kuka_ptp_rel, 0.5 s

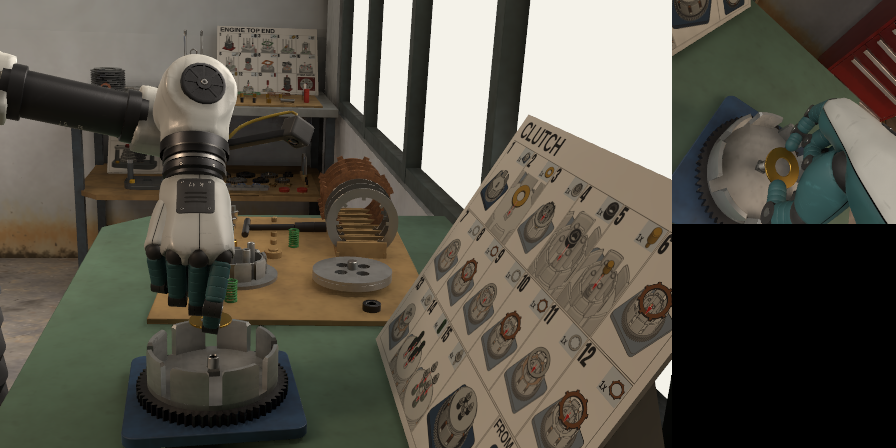R joints -6 58 78 24 -85 104, 282 -700 877, 0 1 -100, -33 -94 -1, 20, tips 17 22 107, 17 69 108, 6 45 63, -10 42 56, -22 42 51. Torso joints 406. Base. Camera 57 -1351 1175, 46 84 -28, 88 -47 4

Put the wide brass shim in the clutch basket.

PTP_REL {A1 0.22, A2 -0.47, A3 -0.58, A4 -0.46, A5 0.40, A6 -0.25}
GRIP(4.7)
